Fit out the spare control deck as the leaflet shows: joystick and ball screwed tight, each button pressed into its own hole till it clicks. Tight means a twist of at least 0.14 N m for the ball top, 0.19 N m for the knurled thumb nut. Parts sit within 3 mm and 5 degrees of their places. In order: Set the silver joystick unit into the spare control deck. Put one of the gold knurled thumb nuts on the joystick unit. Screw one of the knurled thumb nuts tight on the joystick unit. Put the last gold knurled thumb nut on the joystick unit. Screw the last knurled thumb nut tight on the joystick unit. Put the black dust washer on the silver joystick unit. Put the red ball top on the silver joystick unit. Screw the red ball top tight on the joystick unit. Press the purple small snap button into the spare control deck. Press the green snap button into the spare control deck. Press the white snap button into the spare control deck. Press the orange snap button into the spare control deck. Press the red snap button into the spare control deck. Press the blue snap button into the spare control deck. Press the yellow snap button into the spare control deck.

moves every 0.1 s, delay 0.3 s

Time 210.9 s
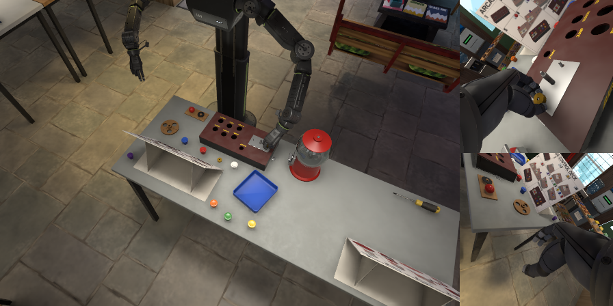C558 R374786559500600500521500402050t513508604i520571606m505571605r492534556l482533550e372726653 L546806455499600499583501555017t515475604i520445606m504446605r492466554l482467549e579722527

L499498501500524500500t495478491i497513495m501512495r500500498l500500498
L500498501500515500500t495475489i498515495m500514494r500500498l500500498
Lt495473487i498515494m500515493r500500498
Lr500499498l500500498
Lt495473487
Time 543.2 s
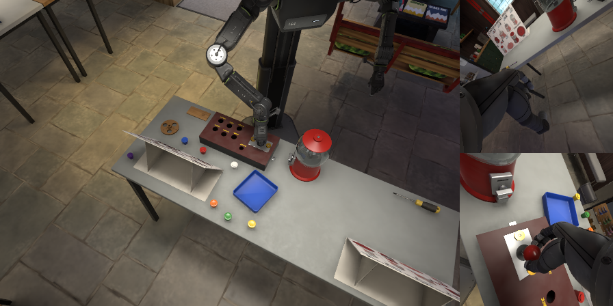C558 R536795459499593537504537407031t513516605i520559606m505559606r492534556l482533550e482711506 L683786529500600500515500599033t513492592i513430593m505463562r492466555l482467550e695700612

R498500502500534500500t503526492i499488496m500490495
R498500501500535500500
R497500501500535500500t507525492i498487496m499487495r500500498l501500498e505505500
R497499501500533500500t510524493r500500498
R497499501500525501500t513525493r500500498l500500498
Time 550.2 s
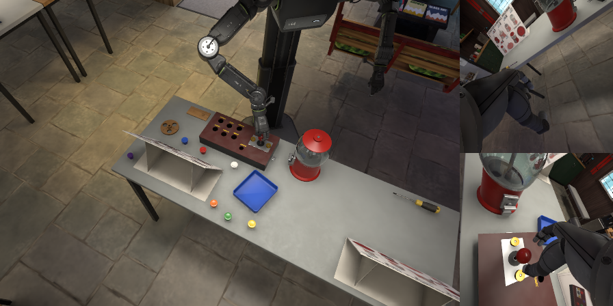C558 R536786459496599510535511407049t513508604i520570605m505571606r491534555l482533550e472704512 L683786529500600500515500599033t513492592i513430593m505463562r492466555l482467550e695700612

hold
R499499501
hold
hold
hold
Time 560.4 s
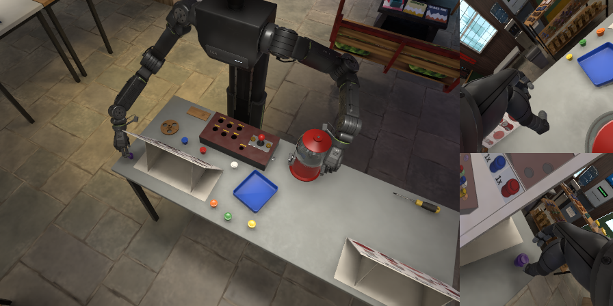C558 R369806447500600496507496400046t513510604i520568605m506569606r491534555l482533550e405734527 L591757394500600500547500588033t513492592i513430593m505463562r492466555l482467550e614709487

R498519501
R499518501
R499515501
R500510501t500503500i500497500m500497500
R500507501t500505500i500495500m500495500
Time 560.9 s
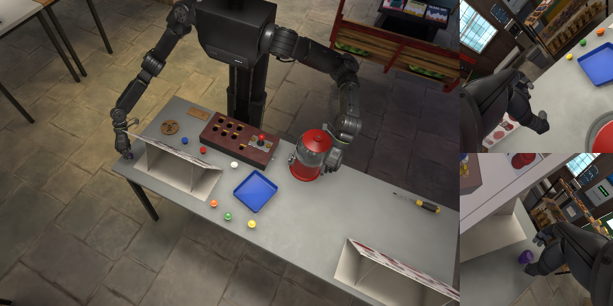C558 R369812447500600496507496400046t513510604i520568605m506569606r491534555l482533550e406735523 L591757394500600500547500588033t513492592i513430593m505463562r492466555l482467550e614709487

R500505501i500495500m500495500
Rt500504500i500495500m500494500
Rt500504500i500495500m500494500
Rt500504500i500495500m500494500
R500500501t500504500i500495500m500494500
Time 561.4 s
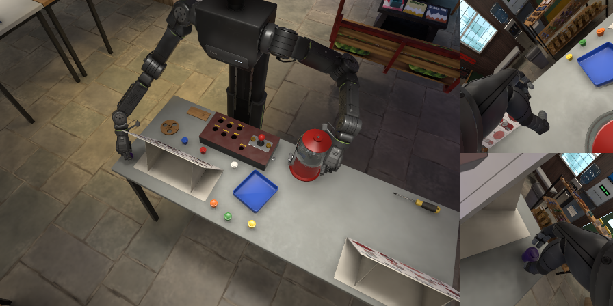C558 R369816447500600496507496400037t513515604i520564605m506564606r491534555l482533550e407735519 L591757395500600500547500588033t513492592i513430593m505463562r492466555l482467550e614709487

Rt500504500i500495500m500494500
Rt500504500i500495500m500494500
Rt500499500i500495500m500499499
Ri500495500
Rt500506499i500499500m499496499
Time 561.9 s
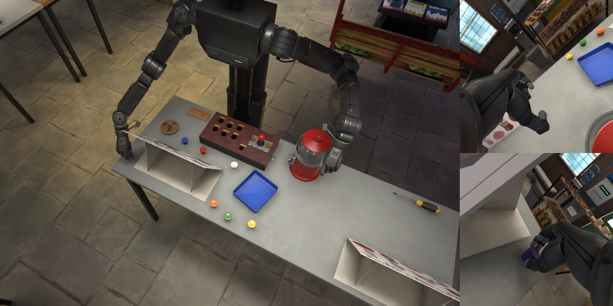C558 R369816447500600496507496400025t513519605i520556605m506556606r491534555l482533550e407735518 L591757394500600500547500588033t513492592i513430593m505463562r492466555l482467550e614709487

Rt501513498i499498499m499494499r500500498l501500498
R500499501t501509498i499500499m500496499
R500496501t500509498i499498499m500495498r500500497
R500491501t500509498i500496499m500494498l501500498
R500482501r500500498
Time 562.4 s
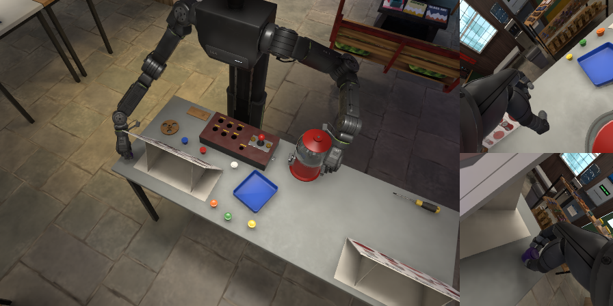C558 R369816447500600496507496400023t513519605i520554606m505555606r492534554l482533549e407735518 L591757394500600500547500588033t513492592i513430593m505463562r492466555l482467550e614709487

R500475503r500500498l500500498
R500471509r500500498l500500498
R500469516t500511498i499496499r500500498
R500472531t500512497m500493497r500500498l500501498
R500477546t500513497i499495498m500492497r500501498
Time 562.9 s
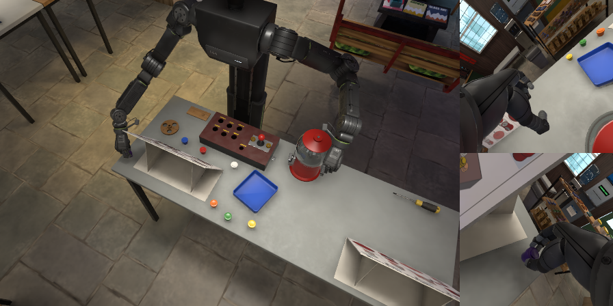C558 R369811447500600496507496400022t513520604i520554605m505555606r492534551l482533546e406735522 L591757394500600500547500588033t513492592i513430593m505463562r492466555l482467550e614709487

R504483559500501500500
R510488566r500501499l500501499
R522490566r500501499
R534492562
R546492555500500499500
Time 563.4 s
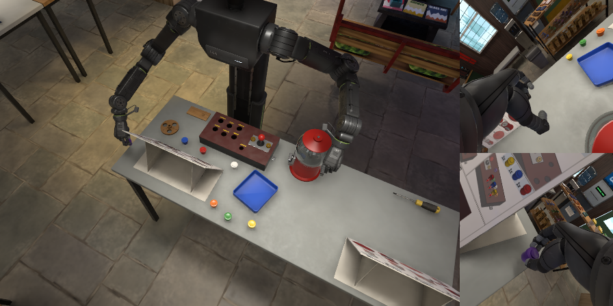C558 R369802461499600496507496400022t513520604i520554605m506555606r492534548l482534544e404733540 L591757394500600500547500588033t513492592i513430593m505463562r492466555l482467550e614709487

R553492548
R553493539
R547494530500501499500
R537496520
R526498513
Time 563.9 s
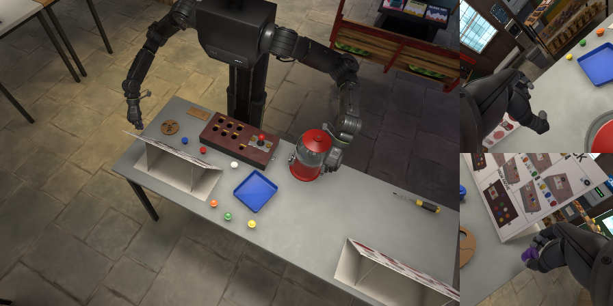C558 R383798483499600496506496400022t513520604i520554605m506555606r492535548l482535543e408725566 L591757395500600500547500588033t513492592i513430593m505463562r492466555l482467550e614709487

R515499507
hold
hold
hold
hold
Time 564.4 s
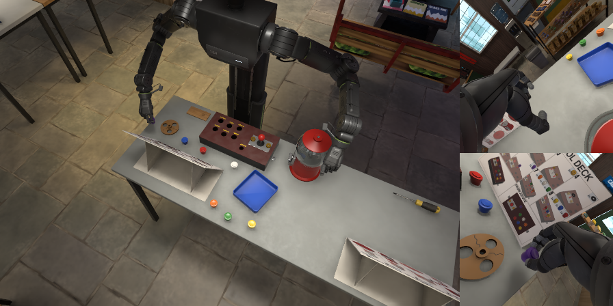C558 R395797490500600496505496400022t513520604i520554605m506555606r492535548l482535543e414722577 L591757395500600500547500588033t513492592i513430593m505463562r492466555l482467550e614709487

hold
hold
R500501499
Ri499496499m499491496r500501499
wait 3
B500502500
B500507500
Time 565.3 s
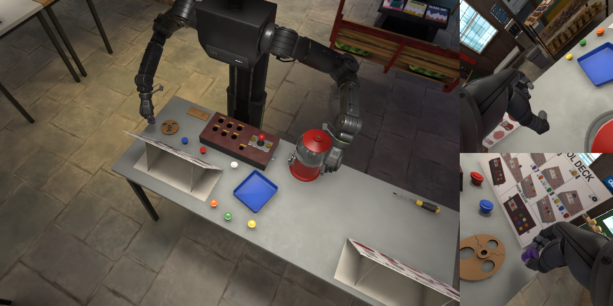C558 R395797490500600496505496400022t513520604i520554605m505554605r492536547l482535543e414722577 L591757395500600500547500588033t513492592i513430593m505463562r492466555l482467550e614709487

B500514500
B500522500
B500530500
B500537500
B500543501
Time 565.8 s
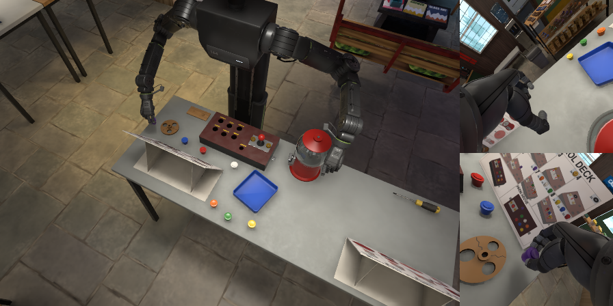C558 R397798489500600496505496400022t513520604i520554605m505554605r492536547l482535543e417722575 L593756394500600500547500588033t513492592i513430593m505463562r492466555l482467550e617709486

B501549501
B501554500
B500558500
B500562500
B500565501
